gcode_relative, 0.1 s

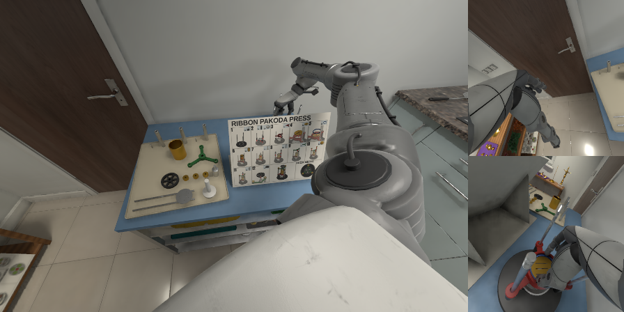R 534 -649 113, -16 8 -98, 43 90 1, 31, tips 13 18 134, 17 84 136, 7 47 76, -11 45 67. L 583 313 465, 0 0 -100, -100 0 0, 104, tips 9 10 133, 25 -112 135, 7 -113 135, -11 -113 131. Base. Head -35 50. Camera 118 -45 641, 52 -36 -77, -57 -82 0

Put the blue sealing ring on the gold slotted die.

T1 G91 G1 X-0.1 Y-0.3 Z9.3 A0.0 B0.0 C0.0 S34.1
T1 M100 (thumb) 0.0 -1.1 1.0
T1 M100 (middle) 0.0 -0.4 1.2
